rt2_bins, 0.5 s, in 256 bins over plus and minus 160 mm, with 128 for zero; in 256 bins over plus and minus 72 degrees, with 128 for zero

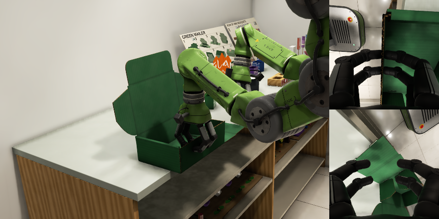R 519 -242 879, 3 31 -95, -81 56 16, 46, tips 18 -31 132, 18 30 131, -18 30 130, -18 -30 131. L 471 60 845, 1 0 -100, 100 5 1, 0, tips 18 5 129, 18 -9 130, -18 -10 130, -18 5 130. Base. Camera -118 853 1297, 63 -71 -31, -76 -64 -7

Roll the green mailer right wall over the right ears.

0 108 83 102 123 148 70 162 128 128 128 128 128 128 128 128 128 128 128 128 128 128 128 128 128 128 255 128 128 128 128 128 128 128 128 128 128 128 128 128 128 128
